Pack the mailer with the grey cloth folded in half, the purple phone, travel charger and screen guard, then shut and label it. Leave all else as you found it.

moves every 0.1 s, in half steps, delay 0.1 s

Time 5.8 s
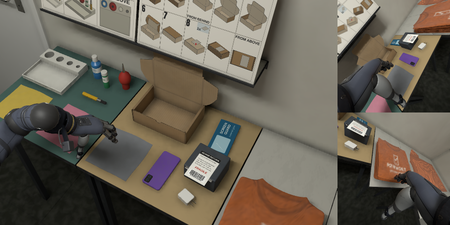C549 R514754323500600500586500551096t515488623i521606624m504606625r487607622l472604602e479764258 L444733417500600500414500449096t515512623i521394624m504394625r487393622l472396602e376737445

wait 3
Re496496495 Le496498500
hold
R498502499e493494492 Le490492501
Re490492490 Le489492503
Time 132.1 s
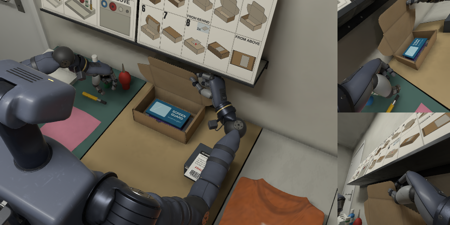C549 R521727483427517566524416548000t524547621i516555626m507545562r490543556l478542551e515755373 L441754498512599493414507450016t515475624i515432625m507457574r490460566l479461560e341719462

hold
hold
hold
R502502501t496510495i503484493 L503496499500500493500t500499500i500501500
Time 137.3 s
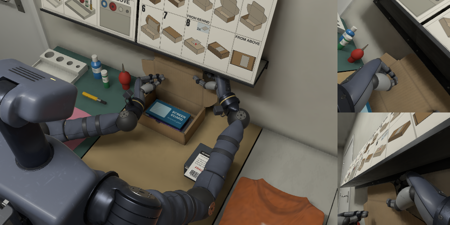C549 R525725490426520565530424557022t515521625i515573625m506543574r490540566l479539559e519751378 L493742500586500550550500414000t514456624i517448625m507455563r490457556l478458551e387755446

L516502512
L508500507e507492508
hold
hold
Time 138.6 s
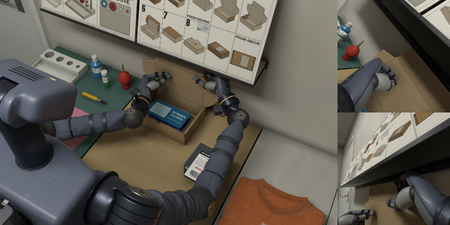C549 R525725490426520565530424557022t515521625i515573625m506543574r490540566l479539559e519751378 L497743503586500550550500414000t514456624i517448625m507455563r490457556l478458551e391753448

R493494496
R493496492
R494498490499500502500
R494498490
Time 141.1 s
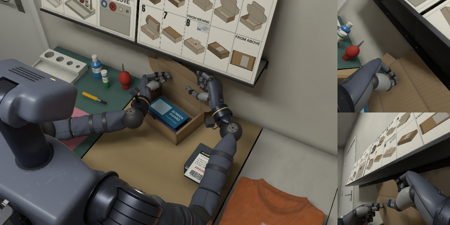C549 R518727480427519565531424557021t515521625i515572625m506543574r490540566l479539559e516758366 L497743503586500550550500414000t513456624i517448625m507455563r490457556l478458551e391753448

R509490512t501508498i501495499m500500499 L501500494
R511488513t501515497i502488498m500500497r500500497l500500497 L504500489500502500500
R510488510500504500500t501520494i502482495m500500497 L507498483500508500500
R511490509501508498500t501516495i502484495m500500497r500500497 L511498481500516500500
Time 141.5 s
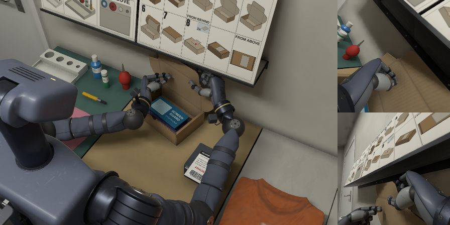C549 R521725483427519565531424557006t516532622i516563624m507543572r490540564l479540558e518756369 L497743501587500549549500413000t513456624i517448625m507455563r490457556l478458551e391754447

R509494508501510498500t499489503i498510503m500500502r500500502l500500502 L517498475500520500500
R508494507500512500500t498484504i498515504m500500502r500500502l500500502 L525496468500522500500
R504494505500512500500t498483504i498516504r500500502 L529496466500522500500
R504496505500512500500t500494501i500504500m500500502r500500502l500500501 L530496469500522500500
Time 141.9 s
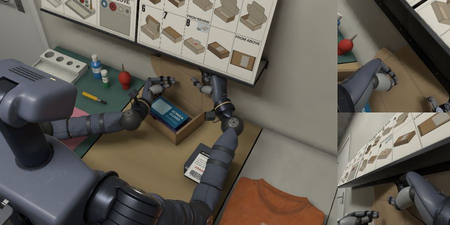C549 R523724485432520571535424555016t515526624i515570626m507543573r490540565l479539558e517756369 L502742495594500535535500406000t513456624i517448625m507455563r490457556l478458551e389753448

R502498504500512500500t500501500i500498499 L528498475500524500500
R501500503500512500500i500496499 L524498482500522500500
Ri500498500 L520500489500512500500
L519500495
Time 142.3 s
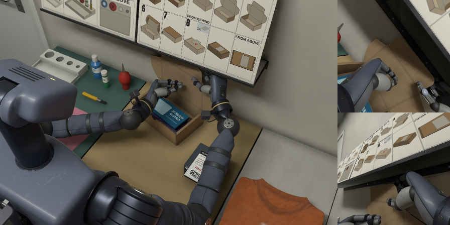C549 R523724486439520577540424551018t515524625i515570625m507543574r490540566l479539559e516757368 L508742489598500520520500402000t513456624i517448625m507455563r490457556l478458551e388752450

L521498500
L518500506
L514500508
L509498508
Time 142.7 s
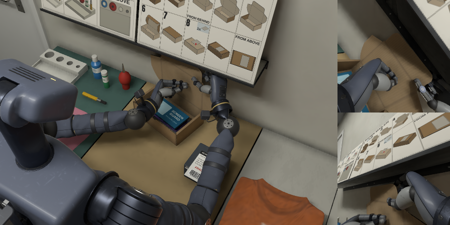C549 R524724486439520577540424551017t515524625i515570626m507543574r490540566l479539559e516757368 L513742489598500520520500402000t513456624i517448625m507455563r490457556l478458551e392751450

L504498505
hold
hold
hold
L500502500e498490503
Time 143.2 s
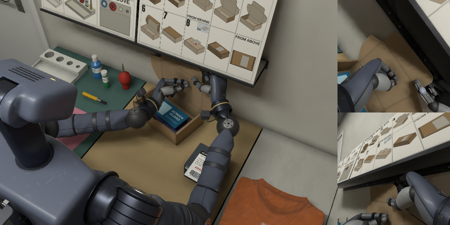C549 R523723486439520577540424551017t515524625i515570626m507543574r490540566l479539559e516757368 L513742490598500520520500402000t513456624i517448625m507455563r490457556l478458551e394751450

Re494490499 Le499484502
R498502499e489484498 Le499484495
Re487480499 Le499480490
Re484474500 Le500476488
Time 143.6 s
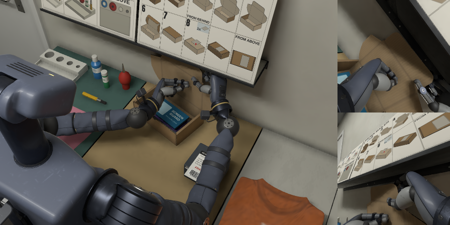C549 R523724486439520577540424551017t515524625i515570626m507543574r490540566l479539559e515755368 L514742490598500519519500402000t513456624i517448625m507455563r490457556l478458551e393748450

Re483472502 Le500474488
R500500500e485470503 Le502474489
Re487472502 Le502474489
Re490476501 Le501478491
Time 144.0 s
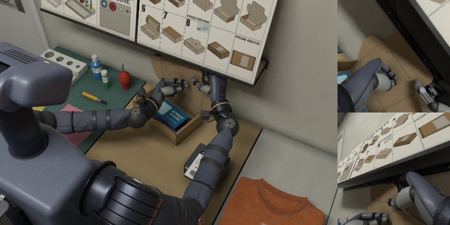C549 R523723486439520577540424551017t515524625i515570626m507543574r490540566l479539559e511749368 L514742490598500520520500402000t513456624i517448625m507455563r490457556l478458551e394742448

R500500500e493484500 L500498500e500484496
R500498500e497490501 Le499492497
hold
L500500500
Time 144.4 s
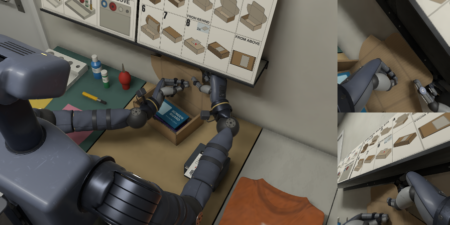C549 R523723486439520577540424551017t515524625i515570626m507543574r490540566l479539559e509745368 L514742490598500520520500402000t513456624i517448625m507455563r490457556l478458551e394739446

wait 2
R498498499
R496498495
R493498492e503502488
R492498491e506502485
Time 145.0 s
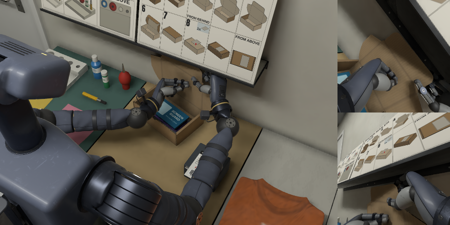C549 R523723485439520577540424551017t515524625i515570626m507543574r490540566l479539559e509746368 L514742490598500520520500402000t513456624i517448625m507455563r490457556l478458551e394739446

R492498491503500499500e505502487
R493500492e505504487
R491500492
R491500492
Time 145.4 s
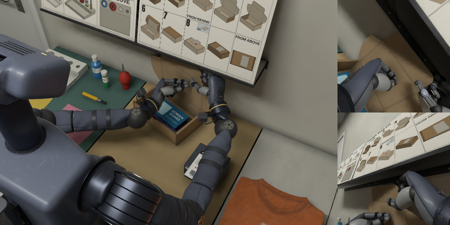C549 R521723483439519577540423550018t515524625i515571626m507543574r490540566l479539559e510746364 L513742490598500520520500402000t513456624i517449625m507455563r490457556l478458551e394739446

R491502492i500498500
R491502492
R491502492i501496499
R491504492
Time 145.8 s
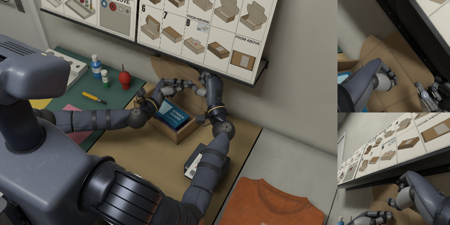C549 R520723482439519577540423550018t515524625i514572626m507543574r490540566l479539559e510747362 L513742490598500520520500402000t513457624i517449625m507455563r490457556l478458551e394739446

R491504492
R492504491i501496499
R492504491i501495499m499500500
R492506491i501494499
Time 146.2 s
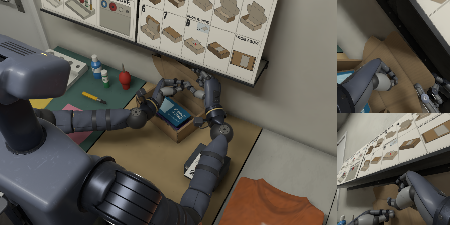C549 R518724480439519577540423550018t515524625i515571625m507543574r490540566l479539559e508748361 L513742490598500519519500402000t513457624i517449625m507455563r490457556l478458551e394739446

R493506492
R494506494i501493499 L501496503500500500500
hold
R497502498i501492499
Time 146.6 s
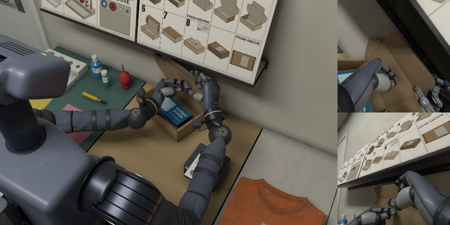C549 R517725478439519577540423550018t515524625i515572625m506543574r490540566l479539559e507749359 L513742490598500519519500402000t513457624i517449625m507455563r490457556l478458551e394739446

hold
Ri501492499m501500500
hold
R498504496500502500500i501491499
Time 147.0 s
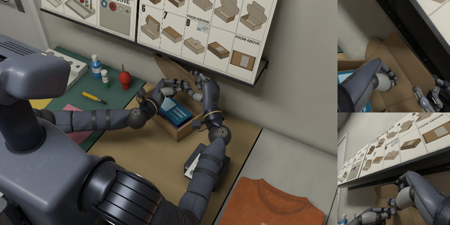C549 R517725478439519577540423550018t515524625i515571626m506543574r490540566l479539559e507749359 L513742490598500519519500402000t512457624i517449625m507455563r490457556l478458551e394739446

R500504493497508501500e497504482
R500506488497512501500i501491498m499500500e497506473
R501508487500514500500e494508474
R501508487500512500500e492508474
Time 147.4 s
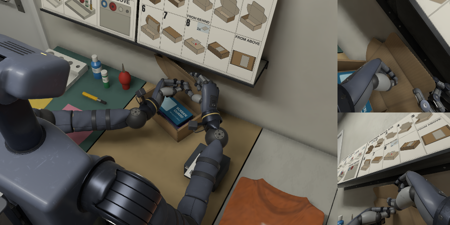C549 R517726477444519581543424548017t515524625i515570626m506543574r490540566l479539559e507750356 L513742490598500519519500402000t512457624i517450625m507455563r490457556l478458551e394739446

R498508487498510499500e491506479
R496510491i500491498e491506483
R493510492e492504491 Li503518491
R493510492i501489497e491504492
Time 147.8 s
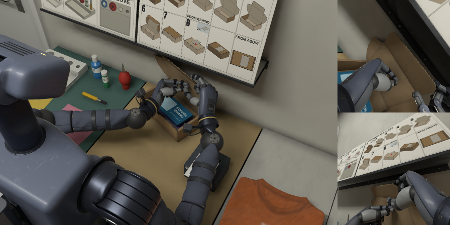C549 R516726475449520584546424546018t515524625i515571626m506543574r490540566l479539559e505751352 L513742490598500519519500402000t512458624i517451624m507455563r490457556l478458551e394739446

R495512493e491504492
R495512493e491504492
R496512491i501489497e491504492
R496514491e491504492
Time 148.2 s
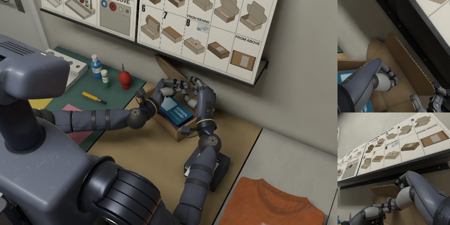C549 R514728474449520584546424546018t515524625i515571625m506543574r490540566l479539559e503752351 L513742490598500519519500402000t512458624i518451624m507455563r490457556l478458551e394739446

R495516493499500502500i501488498e492504491
R497516494498500503500i501488498
R497514494497500505500
R499512495i501489497
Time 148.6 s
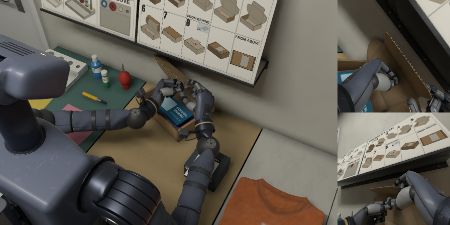C549 R513730473448519583547425546017t515524625i515569625m506543574r490540566l479539559e502752349 L513742490598500519519500402000t512458624i518451624m507455563r490457556l478458551e394739446

hold
hold
hold
hold
